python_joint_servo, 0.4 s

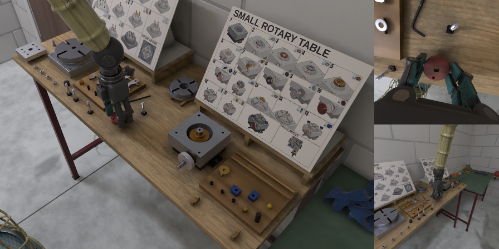R joints 138 -7 -12 119 34 -24 153, 631 -281 904, 0 0 -100, -17 -99 0, 56. Torso joints 655. Base. Camera 181 -946 1650, 53 45 -71, 65 -76 0
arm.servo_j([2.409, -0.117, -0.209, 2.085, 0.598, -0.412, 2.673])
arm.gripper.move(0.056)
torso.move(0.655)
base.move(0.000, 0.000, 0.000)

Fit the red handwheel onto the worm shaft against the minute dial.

arm.servo_j([2.525, -0.053, -0.211, 2.169, 0.604, -0.304, 2.599])
arm.gripper.move(0.044)
